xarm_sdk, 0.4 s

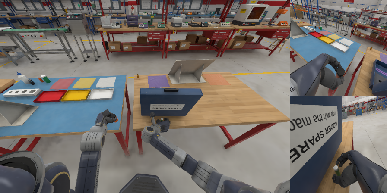R 518 -85 44, 74 8 -67, 10 -99 0, 33, tips 15 23 124, 24 71 125, 6 72 125, -10 40 66, -21 39 59. L 423 231 190, 61 -35 -71, -50 -87 0, 22, tips 15 -29 124, 23 -66 125, 6 -65 125, -10 -43 56, -22 -42 51. Base. Head 5 45. Camera 113 8 699, 70 6 -71, 9 -100 0
right.set_servo_cartesian([518.4, -84.8, 43.9, -179.8, -47.8, 5.8])
right.set_gripper_position(293)
right.move_thumb(15.0, 23.4, 124.0)
right.move_index(23.7, 71.1, 125.2)
right.move_middle(6.4, 71.8, 124.8)
right.move_ring(-9.6, 40.1, 65.7)
right.move_little(-21.0, 39.3, 59.4)
left.set_servo_cartesian([423.1, 231.1, 190.0, 179.6, -44.8, -29.6])
left.set_gripper_position(194)
left.move_thumb(15.4, -28.9, 124.0)
left.move_index(23.3, -66.0, 125.1)
left.move_middle(5.9, -65.5, 124.9)
left.move_ring(-10.0, -43.2, 55.8)
left.move_little(-21.8, -41.7, 50.9)
base.move(0.0, 0.0, 0.0)
head.move(5.1, 45.0)

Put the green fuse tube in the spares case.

right.set_servo_cartesian([518.3, -84.9, 43.9, -179.7, -47.8, 5.8])
right.set_gripper_position(225)
right.move_thumb(15.3, 27.7, 124.1)
right.move_index(23.7, 67.6, 125.1)
right.move_middle(6.4, 67.6, 125.2)
right.move_ring(-9.8, 40.0, 65.7)
right.move_little(-21.2, 39.1, 59.5)
left.set_servo_cartesian([423.2, 231.1, 190.1, 179.7, -44.8, -29.7])
left.set_gripper_position(62)
left.move_thumb(17.3, -46.8, 118.2)
left.move_index(21.9, -55.9, 122.1)
left.move_middle(5.8, -57.6, 121.9)
left.move_ring(-10.1, -43.5, 55.6)
left.move_little(-21.1, -40.8, 51.6)
base.move(0.0, -0.2, 0.0)
